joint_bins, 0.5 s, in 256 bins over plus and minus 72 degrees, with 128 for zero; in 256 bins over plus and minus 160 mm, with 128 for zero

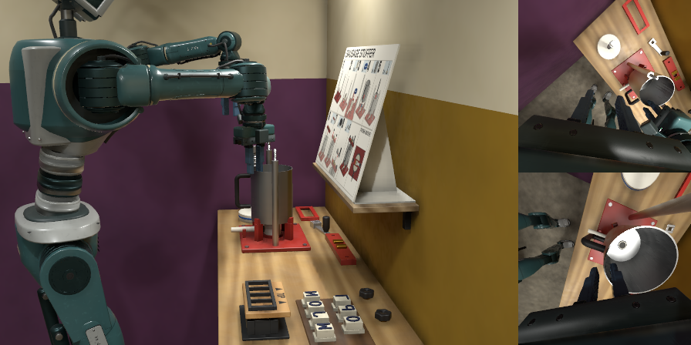R joints 90 6 -99 71 -87 82 -36, 506 20 1018, 1 0 -100, 98 19 0, 22. L joints 101 39 -89 82 -83 99 -120, 525 217 1161, 0 0 -100, 28 -96 0, 40. Torso joints 496. Base. Camera -196 -1382 1326, 45 87 -20, 89 -46 -1

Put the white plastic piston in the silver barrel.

137 134 133 143 134 136 151 50 128 128 128 128 128 128 128 93 128 128 128 128
